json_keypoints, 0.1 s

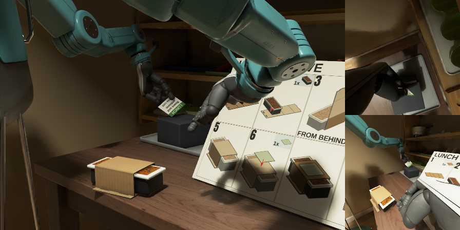R 423 20 152, -61 20 -77, 31 95 0, 0, tips 21 44 80, 17 48 124, 6 44 74. L 488 525 131, 73 -50 -47, 39 -27 88, 0, tips 11 -43 123, 17 -51 125, 6 -45 63. Base. Camera 237 -647 310, 21 96 -19, 98 -22 -1
{"right": {"points": [496.2, -3.9, 244.2, 420.1, 10.6, 152.0, 426.3, 29.6, 152.0], "thumb": [20.8, 43.8, 80.3], "index": [17.4, 47.6, 124.4], "middle": [6.0, 43.5, 74.5]}, "left": {"points": [401.2, 585.6, 188.1, 492.1, 522.7, 140.3, 484.4, 528.1, 122.6], "thumb": [11.2, -43.0, 122.9], "index": [16.7, -50.7, 124.8], "middle": [6.2, -44.9, 63.4]}, "base": [0.0, 0.0, 0.000]}

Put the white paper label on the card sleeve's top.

{"right": {"points": [496.1, -3.8, 244.0, 420.0, 10.7, 151.9, 426.2, 29.8, 151.9], "thumb": [20.8, 43.9, 80.0], "index": [16.8, 48.4, 124.8], "middle": [5.7, 43.7, 74.9]}, "left": {"points": [404.7, 583.6, 203.8, 484.3, 507.3, 155.3, 477.3, 514.0, 137.4], "thumb": [19.8, -55.3, 118.8], "index": [19.7, -36.7, 118.8], "middle": [6.3, -45.0, 63.4]}, "base": [-0.1, 0.1, 0.000]}
